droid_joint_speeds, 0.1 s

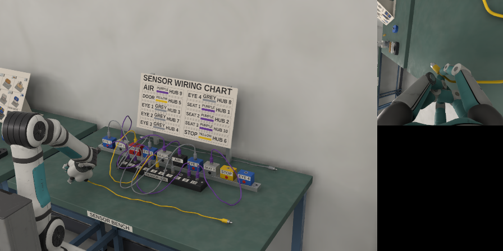R joints -14 -5 139 79 35 92, 468 250 67, 36 66 -66, -64 -34 -69, 23, tips 0 23 110, 10 -1 144, -16 -18 82, -5 9 144, -24 -8 147. Torso joints 514. Base. Camera -739 -1058 1034, 78 48 -40, 52 -85 -3

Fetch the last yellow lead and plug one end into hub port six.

[0.19, -0.35, -0.19, -0.92, -0.15, -0.04, 0.87, 0.000, 0.000, 0.000, 0.000, 0.000, 0.000, 0.000, 0.000, 0.000, 0.000, 0.000, 0.000, 0.000, 0.000, 0.000, 0.000, 0.000, 0.000, 0.00]
